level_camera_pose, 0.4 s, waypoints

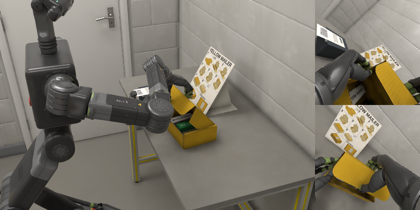R 70 816 1432, 8 100 4, 91 -8 40, 68, tips 15 5 124, 21 88 125, 4 88 125, -13 88 122, -27 89 109. L 31 866 1533, 99 -5 11, 11 5 -99, 0, tips 15 -38 124, 21 -52 125, 4 -51 124, -11 -50 120, -27 -49 110. Base. Camera 1802, -1 51 86, 100 3 0
R518704608508600504591492540068t500500500i500500500m500500500r500500500l500500500 L508717633599495511511505401000t500500500i500500500m500500500r500500500l500500500 B500500500

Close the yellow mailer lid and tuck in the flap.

R518706608507600503591493540052t501507500i500496500m500498500r500495500l500495500 L508716633599495510511505401000t501482493i500507497m500504498r500503499
